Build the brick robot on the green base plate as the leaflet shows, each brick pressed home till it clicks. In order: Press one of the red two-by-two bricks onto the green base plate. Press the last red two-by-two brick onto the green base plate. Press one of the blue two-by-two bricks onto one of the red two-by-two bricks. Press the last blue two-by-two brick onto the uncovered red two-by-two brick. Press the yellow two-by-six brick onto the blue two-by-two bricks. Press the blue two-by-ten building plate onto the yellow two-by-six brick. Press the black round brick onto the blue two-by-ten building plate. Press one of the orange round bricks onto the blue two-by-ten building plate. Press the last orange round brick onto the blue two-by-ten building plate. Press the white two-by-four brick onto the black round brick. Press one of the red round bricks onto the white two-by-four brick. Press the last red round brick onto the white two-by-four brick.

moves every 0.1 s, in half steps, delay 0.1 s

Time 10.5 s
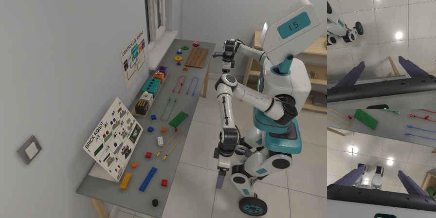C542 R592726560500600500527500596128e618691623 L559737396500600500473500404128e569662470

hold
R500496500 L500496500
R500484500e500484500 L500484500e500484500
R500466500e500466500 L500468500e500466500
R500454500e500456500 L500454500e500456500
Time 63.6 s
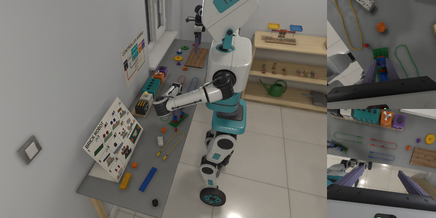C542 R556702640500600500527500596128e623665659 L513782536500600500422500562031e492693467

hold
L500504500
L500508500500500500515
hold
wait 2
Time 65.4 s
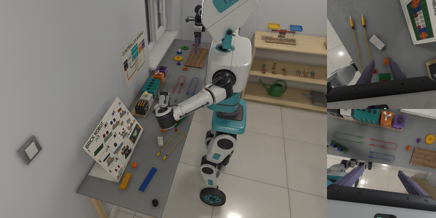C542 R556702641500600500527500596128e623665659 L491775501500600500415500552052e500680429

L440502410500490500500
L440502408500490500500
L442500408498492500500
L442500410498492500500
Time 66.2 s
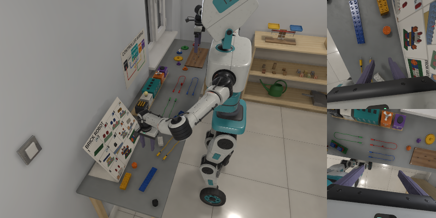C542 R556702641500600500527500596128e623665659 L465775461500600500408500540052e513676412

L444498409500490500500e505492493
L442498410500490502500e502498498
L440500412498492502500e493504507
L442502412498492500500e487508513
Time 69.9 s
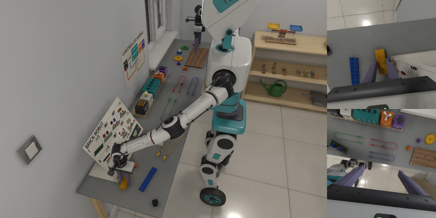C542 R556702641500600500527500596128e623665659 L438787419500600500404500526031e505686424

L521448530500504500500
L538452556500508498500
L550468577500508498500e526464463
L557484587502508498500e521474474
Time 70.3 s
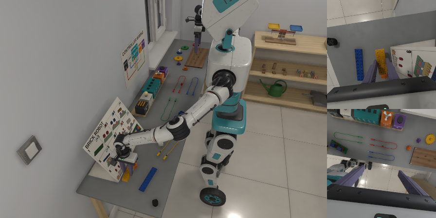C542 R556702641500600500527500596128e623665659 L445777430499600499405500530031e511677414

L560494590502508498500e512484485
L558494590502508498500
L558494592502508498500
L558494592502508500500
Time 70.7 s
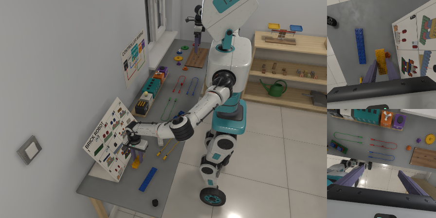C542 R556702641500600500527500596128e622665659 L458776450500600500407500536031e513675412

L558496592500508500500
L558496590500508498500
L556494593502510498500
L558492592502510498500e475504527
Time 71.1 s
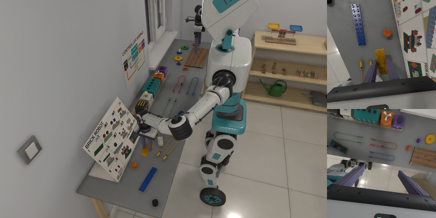C542 R556702641500600500527500596128e622665659 L470775470500600500409500542031e511676414

L560494590500508500500e469502533
L560494590500508500500e466504540
L560494590500508498500
L558494590502508498500
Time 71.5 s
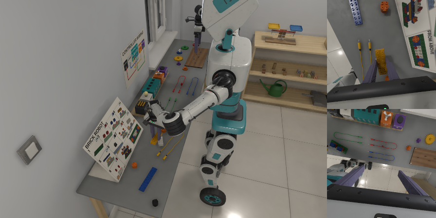C542 R556702641500600500527500596128e623665659 L483773489500600499412500548031e503677423

L558494590502508500500
L558494590500508500500
L558494590500508500500
L558492590502508498500e466512582
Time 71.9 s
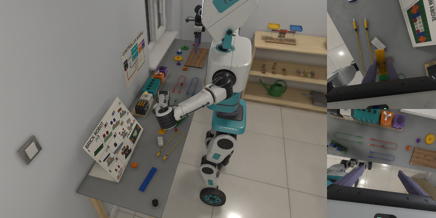C542 R556702641500600500527500596128e623665659 L496772509500600499415500553031e496681438

L556492591502510500500
L556494589500510500500
L558494590500508500500
L558496588502508500500
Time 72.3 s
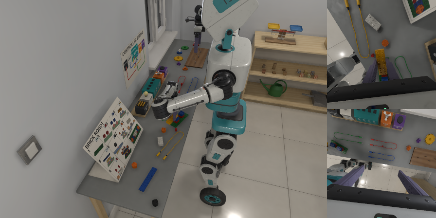C542 R556702641500600500527500596128e622665659 L509770529500600499419500558031e490685458

L553504581502508500500
L543514566502506500500
L524522540502504500500
L507526513e504508518
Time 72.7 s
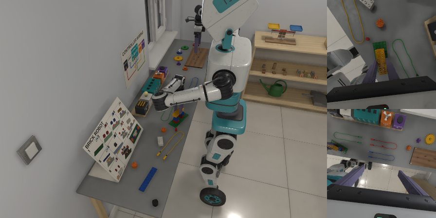C542 R556702641500600500527500596128e622665659 L518773543500600500422500562031e491690474

L500518500e502504504
L500506498500500500500
hold
L500500500
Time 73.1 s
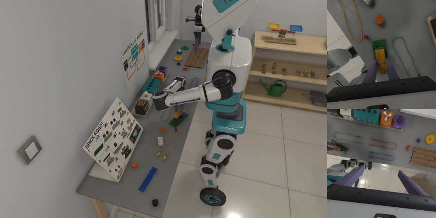C542 R556702641500600500527500596128e623665659 L518775543500600500422500562031e491690475

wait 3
L500504498
L500506498
L500506498
L500506498
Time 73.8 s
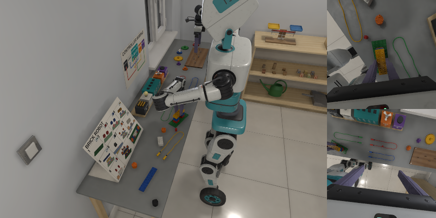C542 R556702641500600500527500596128e623665659 L518776542500600500422500562031e492690474

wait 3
L502502500
hold
hold
L502500498
hold
L502500500
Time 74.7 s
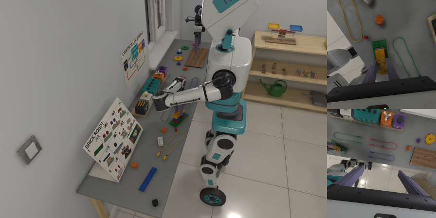C542 R556702641500600500527500596128e623665659 L518776542500600500422500562031e492691474

hold
hold
hold
hold
hold
L500502500
hold
hold
hold
hold
L500502500
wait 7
L500504500
L500510500
L500516500
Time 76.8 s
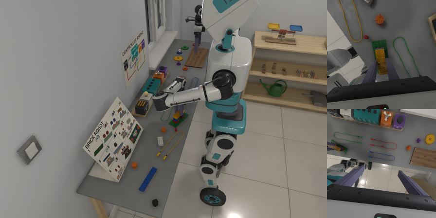C542 R556702640500600500527500596128e623665659 L518777542500600500422500562031e492691474

L500522500
L500524500
L500522500
L500524500
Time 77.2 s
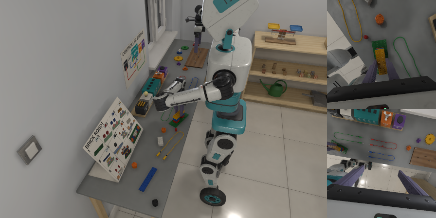C542 R556702640500600500527500596128e623665659 L518778542500600500422500562031e492691474

L500526500
hold
hold
L500504500
L500508498500500500515
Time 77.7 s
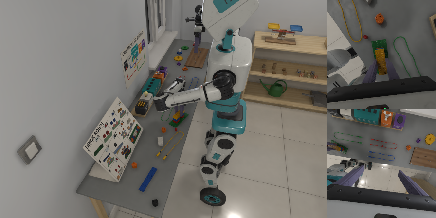C542 R556702640500600500527500596128e623665659 L518778542500600500422500562031e492692474

hold
hold
hold
L500508498
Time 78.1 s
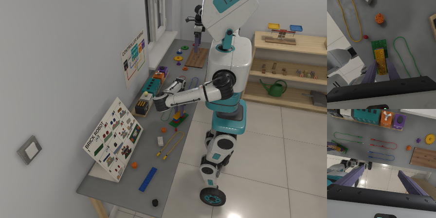C542 R556702641500600500527500596128e623665659 L518778542500600500422500562045e492692474

hold
L498498500
L500476498
L495458490
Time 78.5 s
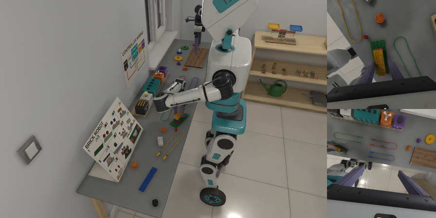C542 R556702641500600500527500596128e623665659 L518778542500600500422500562046e492691474

L481460458500498500500
L468472423500496500506
L460486404500494498500
L459496398498494498500
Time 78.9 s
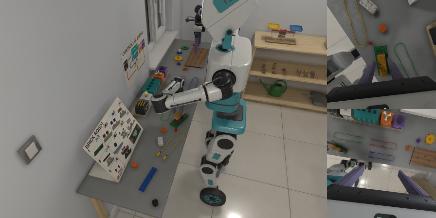C542 R556702641500600500527500596128e623665659 L513771531500600500421500561046e491686457

L459500396498496500500e521472391
L459502396500496500500e531470392
L457502396500494500500
L459500396
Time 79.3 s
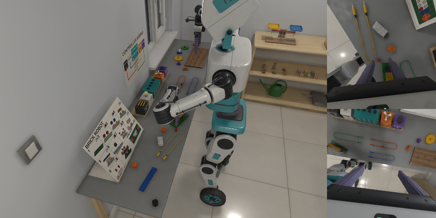C542 R556702641500600500527500596128e623665659 L504771508500600500418500558052e498680433

L459498396498496500500
L459498396498494500500
L459500396498494500500
L459500396498496500500
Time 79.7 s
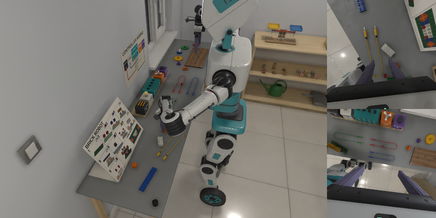C542 R556702641500600500527500596128e623665659 L495770485500600500416500554052e511675414

L457500396500496500500
L457500398500494500500
L457500398498494500500
L457502398498496500500
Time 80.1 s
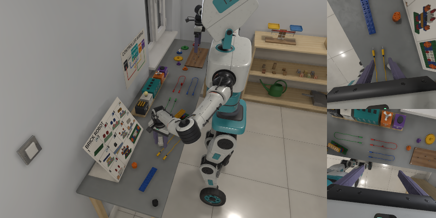C542 R556702641500600500527500596128e623665659 L485770462500600500414500551052e524672403

L457502396500496500500
L457502396500494500500
L457502396
L459504400498496502500
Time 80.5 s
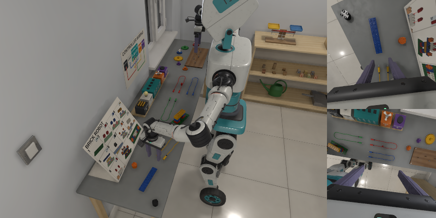C542 R556702641500600500527500596128e623665659 L476771440501600501412501548052e531671399

L467522413498494502500
L475540434e485502506
L484542465498498500500
L491530489
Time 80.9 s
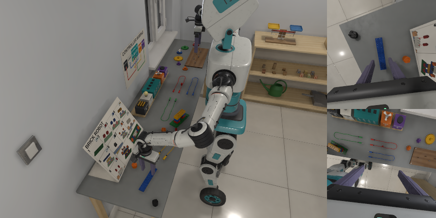C542 R556702640500600500527500596128e623665659 L469776423500600500411500546052e529671400

L500520498
L500508500
L500504500
hold
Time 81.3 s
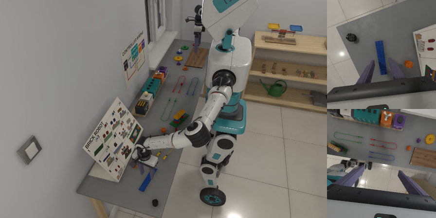C542 R556702641500600500527500596128e623665659 L469780422500600500411500545052e528672401

hold
hold
L502512502
L502526502
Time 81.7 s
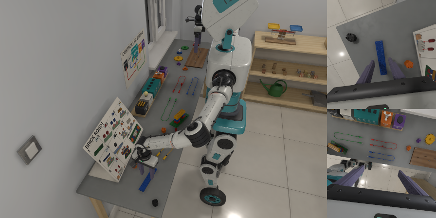C542 R556702641500600500527500596128e623665659 L469781423500600500411500545052e528672401

L502538502
L500540502
L502532500
L500520500
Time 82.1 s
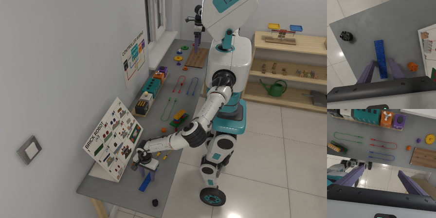C542 R556702641500600500527500596128e623665659 L469789423501600500411501545052e525675403

L500510500
hold
hold
L500500500500500500460
L500500500500500500460
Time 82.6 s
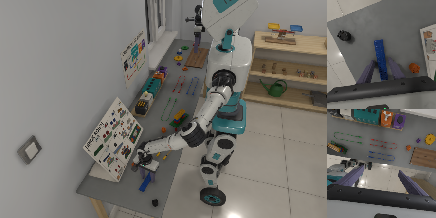C542 R556702641500600500527500596128e623665659 L469790423500600500411500545052e524675404

L500500500500500500460
hold
L500500500500500500460
L500500500500500500490
L500500500500500500490
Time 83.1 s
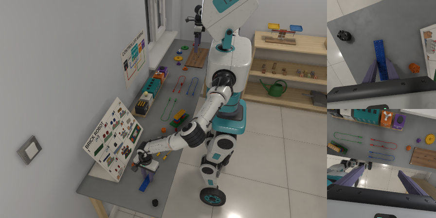C542 R556702641500600500527500596128e623665659 L469790423500600500411500545031e524675404

L500500500500500500490
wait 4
L500476500
L503454508
L516446537500502500500
L529452567500504500500
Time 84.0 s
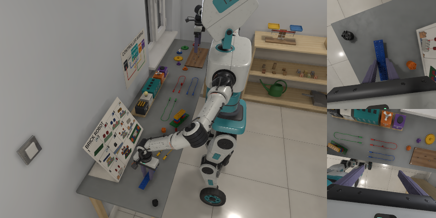C542 R556702640500600500527500596128e623665659 L471782426500600500411500546031e528673401

L535466589500506500500
L540482598
L543488604502504498500e475498513
L543486604502506498500
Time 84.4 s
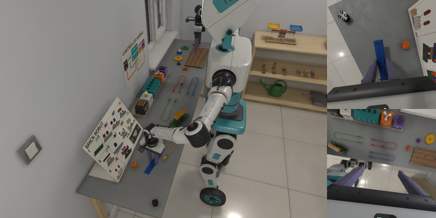C542 R556702641500600500527500596128e623665659 L480777447500600499413500549031e527672402

L543486604502506500500
L547488602502506500500
L547488602
L545486602500504498500
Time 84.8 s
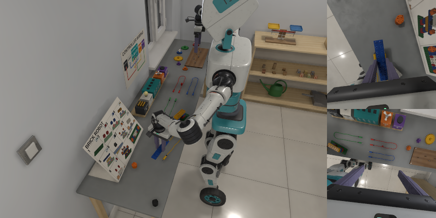C542 R556702640500600500527500596128e622665659 L489774469499600500415499552031e518674408

L543486602500506498500e438512557
L543488602500506500500e435510567
L545488602502506500500
L545488602
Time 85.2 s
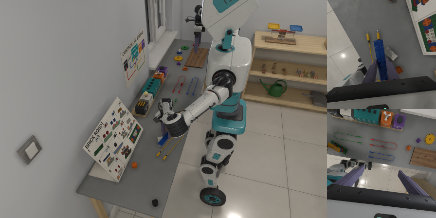C542 R556702641500600500527500596128e623665659 L499771491499600500417500556031e504677422

L543488602500504498500
L543490602500506500500
L543490602502506500500
L543488602502504500500e465514606
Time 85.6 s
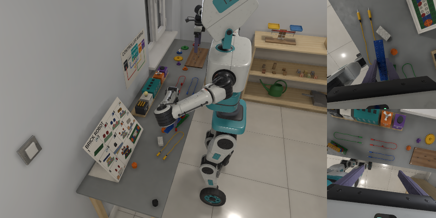C542 R556702641500600500527500596128e623665659 L509769514500600500419500559031e494682443

L543488602500504500500e472510614
L541490600500506500500e484514614
L540498592e495518603
L534508577502504500500e503520584
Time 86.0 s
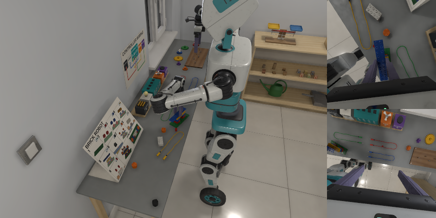C542 R556702641500600500527500596128e623665659 L518767535500600499421501561031e490685468

L519518546e505516546
L506526515
L500520500
L498508498
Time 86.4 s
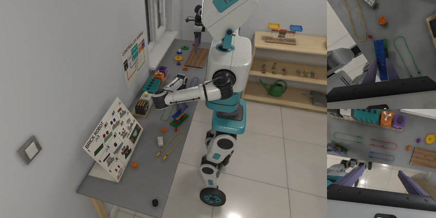C542 R556702640500600500527500596128e623664659 L520771541500600500422500562031e491688474

hold
hold
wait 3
L496506502
L494512503
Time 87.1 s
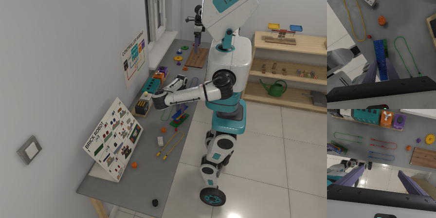C542 R556702641500600500527500596128e623664659 L520771541500600500422500562031e491688474

L496510502
L498506500
L500502500
hold
hold
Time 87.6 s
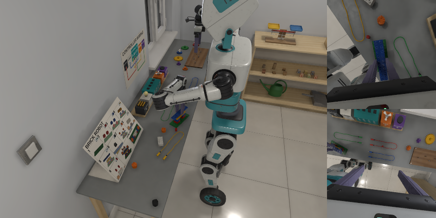C542 R556702641500600500527500596128e623664659 L519773542500600500422500562031e491689474

hold
hold
L500500498
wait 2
L502500500
hold
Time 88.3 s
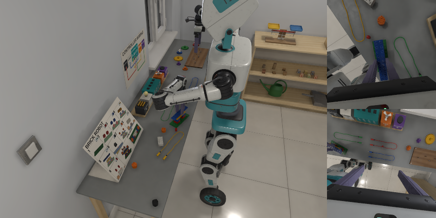C542 R556702641500600500527500596128e623664659 L519773541500600500422500562031e491689474

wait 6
L500504500
L500510500
L500514500
L500520500
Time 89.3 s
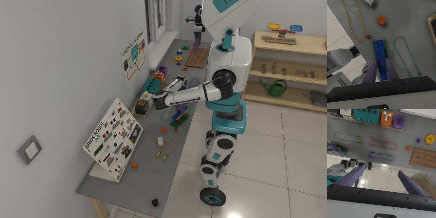C542 R556702640500600500527500596128e623664659 L520773541500600500422500562031e491689474

L500526500
L500530500
L500530498
L500530498
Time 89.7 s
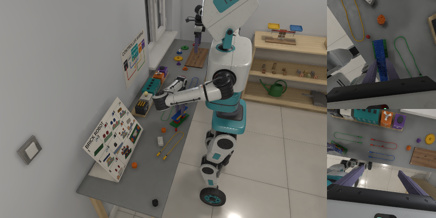C542 R556702640500600500527500596128e623664658 L520775541500600500422500563031e491690474

L500532498
L500534498
hold
hold
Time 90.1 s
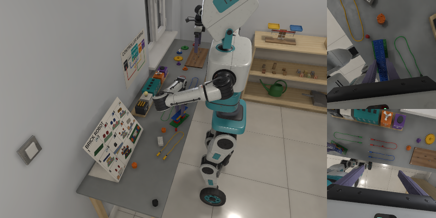C542 R556702640500600500527500596128e623664659 L520776542500600500422500563031e492691474

hold
L500522496
L500528496
L500532496
L500532496
